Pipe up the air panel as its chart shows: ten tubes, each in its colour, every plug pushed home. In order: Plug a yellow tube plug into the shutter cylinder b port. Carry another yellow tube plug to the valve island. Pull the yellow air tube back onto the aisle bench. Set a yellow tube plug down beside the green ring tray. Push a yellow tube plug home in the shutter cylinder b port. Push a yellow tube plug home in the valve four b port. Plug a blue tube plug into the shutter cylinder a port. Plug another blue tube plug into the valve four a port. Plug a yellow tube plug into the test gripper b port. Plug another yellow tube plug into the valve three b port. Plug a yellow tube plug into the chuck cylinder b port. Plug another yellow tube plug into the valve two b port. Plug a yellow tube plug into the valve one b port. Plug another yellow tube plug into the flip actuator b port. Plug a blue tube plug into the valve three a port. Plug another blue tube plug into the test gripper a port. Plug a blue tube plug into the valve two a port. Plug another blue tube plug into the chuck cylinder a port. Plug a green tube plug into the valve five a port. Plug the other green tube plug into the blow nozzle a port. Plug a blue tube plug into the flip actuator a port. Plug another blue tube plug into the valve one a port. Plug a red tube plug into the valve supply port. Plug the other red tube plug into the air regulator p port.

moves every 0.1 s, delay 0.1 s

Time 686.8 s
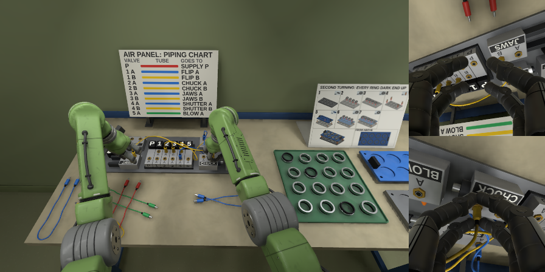C546 R513670382497598520406504467000t518495647i518506648m482509647r482490647e537614294 L429650367510596528409498541021t518519647i518482647m482481647r482518647e442622283 E500546

hold
Rt500509496i500486494m500488495r500511496
Rt500510496i500485493m500487495r500512495
Rt500511495i500484492m500485494r500514494
R502500498t500512494i500482491m500484493r500515493
hold
Rt500506496i500489494m500490495r500509495
Rt500494499i500503497m500501498r500498498
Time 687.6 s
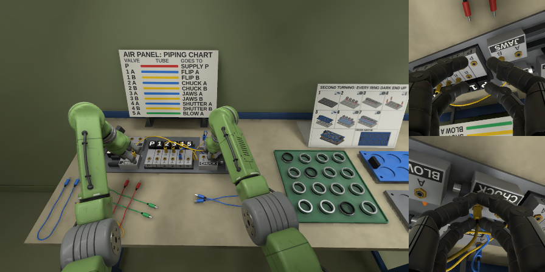C546 R513670381497598519406504467000t518495647i518506648m482509647r482491647e537614294 L429650366510596528409498541021t518519647i518482647m482481647r482518647e442622283 E500546

Rt500487500i500512499m500509500r500491500
R501500499t500488500i500513500m500510500r500490500
R501500499i500511501m500510500r500491501
Rm500504500r500496500
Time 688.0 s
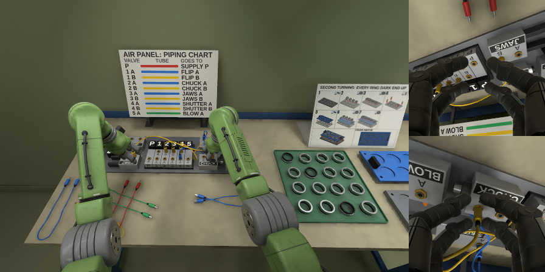C546 R513670381497598519406504467014t518484647i518514646m482515647r482484646e537614294 L429650366510596528409498541021t518519647i518482647m482481647r482518647e442622283 E500546

hold
hold
hold
R503498494i500499500m500499500r500501500
R505495488500499501500
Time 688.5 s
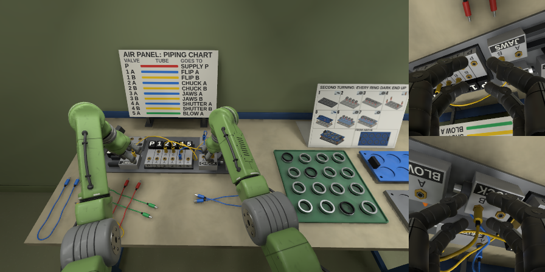C546 R513670382497598519406504467022t518481646i518519647m482520647r482481646e537614294 L429650366510596528409498541021t518519647i518482647m482481647r482518647e442622283 E500546

R507492483501499502500
R508488480502500502500e507510481 Le500499501
R508486479503500501500
R506485481503500501500
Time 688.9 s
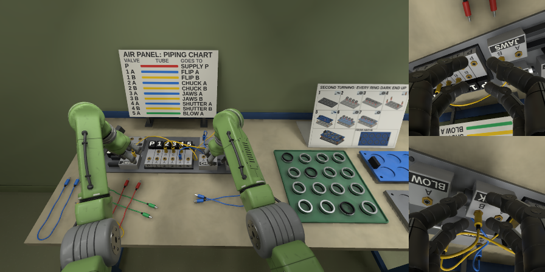C546 R515667376495598521406503467021t518481646i518518647m482519646r482481646e540617288 L429650366511596528409498541021t518519647i518482647m482481647r482518647e442622283 E500546

R506484484503500501500
R507483485502499501500
R508483486502498501500
R510483487503497501500
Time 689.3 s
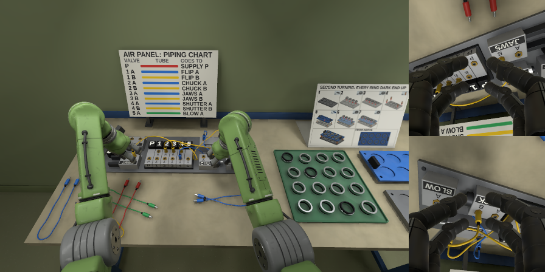C546 R518661369494596526406503467021t518481646i518518647m482519646r482481646e542619280 L429649367510596528409498541021t518519647i518482647m482481647r482518647e442622283 E500546

R511482488503496501500
R512483489502495501500
R510486491501496501500
R507490494501497501500
